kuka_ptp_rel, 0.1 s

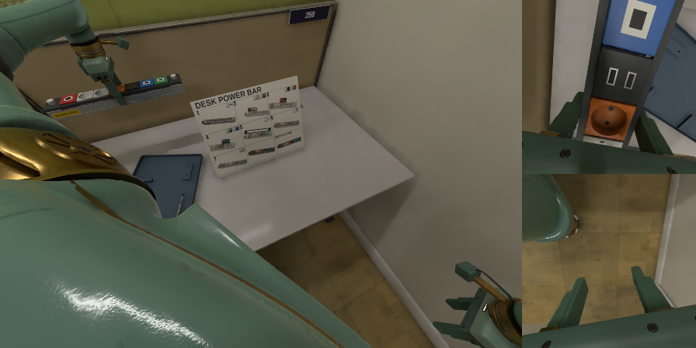R joints 38 69 -55 124 94 -100 7, 347 -318 856, 0 0 -100, 96 -26 0, 58. L joints 33 97 -35 54 133 -106 -35, 279 758 1025, -1 -1 -100, -49 -87 1, 60. Torso joints 339. Base. Head 37 56. Camera 123 45 1364, 45 34 -83, 60 -80 0

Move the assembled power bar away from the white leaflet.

R: PTP_REL {A1 0.13, A2 0.29, A3 0.11, A4 0.44, A5 -0.16, A6 0.16, A7 0.14}
L: PTP_REL {A1 0.17, A2 0.84, A3 -1.28, A4 0.57, A5 0.86, A6 1.25, A7 -0.69}
L: GRIP(49.8)
SET_torso({t1 -9.7})
